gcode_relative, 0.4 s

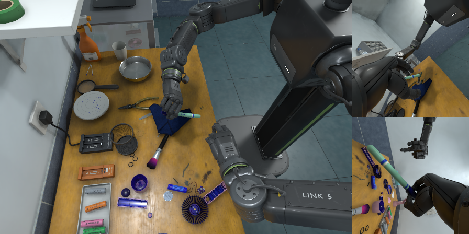R 548 175 184, 50 57 -65, -36 82 45, 0, tips 16 33 88, 17 44 92, 5 38 53, -9 36 47, -18 35 43. L 407 280 203, 4 -50 -86, -7 86 -51, 44, tips 13 -11 104, 20 -68 105, 6 -68 105, -9 -34 55, -18 -33 50. Camera 560 514 721, -7 -53 -84, -99 11 1

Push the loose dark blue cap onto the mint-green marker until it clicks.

T1 G91 G1 X34.1 Y4.1 Z23.5 A-2.4 B-15.7 C-2.9 S0.0
